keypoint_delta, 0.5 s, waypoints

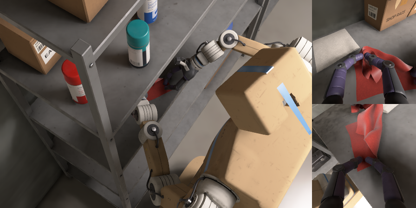R 45 1613 797, -71 65 -27, -17 21 96, 6, tips 0 -12 146, 0 11 147. L -112 1557 779, -33 53 78, 92 1 39, 0, tips 0 8 145, 0 -9 144. Camera 2578, 0 91 40, 100 0 0

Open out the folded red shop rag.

R541502504518500471508502478t500500500i500503501 L515520492504500502495500499t500491496i500510495
